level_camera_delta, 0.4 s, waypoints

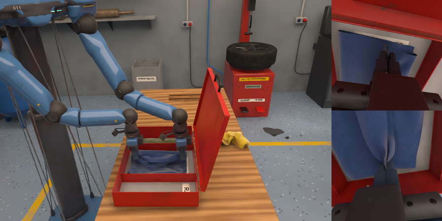R -179 765 1014, 4 100 0, -3 0 -100, 5. L 51 768 1002, 5 100 -1, -3 -1 -100, 7. Base. Camera 834, -2 45 89, 100 4 0

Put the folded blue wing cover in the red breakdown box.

R498504497500500500499 L499505497501500501499 B500500500
